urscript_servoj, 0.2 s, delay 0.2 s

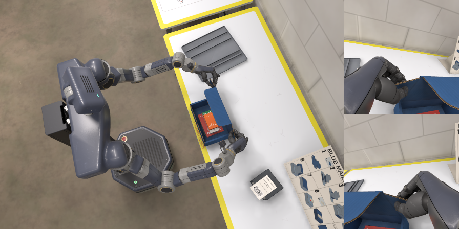R joints 40 44 -30 76 66 -68 17, 630 -216 1001, 13 78 -61, 99 -12 5, 0, tips 15 35 124, 21 47 125, 4 49 125, -13 49 122, -28 104 102. L joints 28 39 -39 88 46 -57 42, 625 69 1000, 16 -77 -61, -99 -17 -5, 0, tips 15 -37 123, 21 -50 123, 4 -50 125, -13 -51 122, -29 -104 102. Torso joints 583. Base. Camera 351 -514 2353, 0 34 -94, 95 -30 -10
servoj([0.7040, 0.7610, -0.5287, 1.3291, 1.1581, -1.1813, 0.2971]) # right
rq_move(255) # right
set_thumb([0.015, 0.035, 0.124]) # right
set_index([0.021, 0.047, 0.125]) # right
set_middle([0.004, 0.049, 0.125]) # right
set_ring([-0.013, 0.049, 0.122]) # right
set_little([-0.028, 0.104, 0.102]) # right
servoj([0.4872, 0.6744, -0.6768, 1.5281, 0.8075, -0.9968, 0.7392]) # left
rq_move(255) # left
set_thumb([0.015, -0.037, 0.123]) # left
set_index([0.021, -0.050, 0.123]) # left
set_middle([0.004, -0.050, 0.125]) # left
set_ring([-0.013, -0.051, 0.122]) # left
set_little([-0.029, -0.104, 0.102]) # left
set_torso([0.583])
set_base([0.000, 0.000, 0.0000])

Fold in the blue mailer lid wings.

servoj([0.7023, 0.5781, -0.5816, 1.6221, 0.6995, -1.0357, 0.7790]) # right
rq_move(254) # right
set_thumb([0.019, 0.070, 0.107]) # right
set_index([0.018, 0.028, 0.115]) # right
set_middle([0.005, 0.040, 0.120]) # right
set_ring([-0.012, 0.044, 0.119]) # right
set_little([-0.028, 0.103, 0.103]) # right
servoj([0.3527, 0.5352, -0.6562, 1.7018, 0.2112, -1.0105, 1.2597]) # left
set_thumb([0.019, -0.067, 0.108]) # left
set_index([0.020, -0.037, 0.116]) # left
set_middle([0.005, -0.039, 0.119]) # left
set_ring([-0.012, -0.044, 0.119]) # left
set_little([-0.028, -0.103, 0.104]) # left
set_base([0.000, 0.000, 0.0001])
